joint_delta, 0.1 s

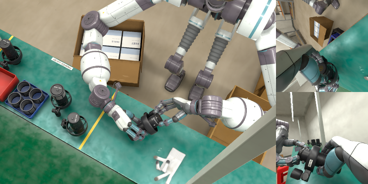R joints 79 45 -48 98 -56 39 158, 748 -32 86, -19 80 -56, 70 51 49, 44, tips 20 23 153, 30 87 154, 6 87 154. L joints 81 44 -41 124 83 -67 -113, 673 17 128, 73 -54 -42, 68 57 45, 47, tips 22 -24 153, 30 -91 154, 6 -91 154. Torso joints 280. Camera 1167 121 1438, -38 -18 -91, -48 88 3

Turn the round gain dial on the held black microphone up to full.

R502502498502498497506485t507538489i499475493m500489496 L554493455509458430449485t501489499i500507499m500503499
